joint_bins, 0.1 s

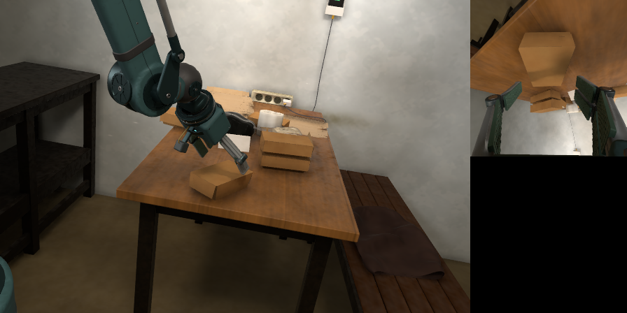R joints -12 12 151 5 48 0, 699 165 95, 65 21 -73, -21 97 9, 126. Torso joints 20. Camera 46 -620 504, 61 70 -37, 78 -61 14

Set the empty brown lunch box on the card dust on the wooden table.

128 128 128 128 128 128 217 128
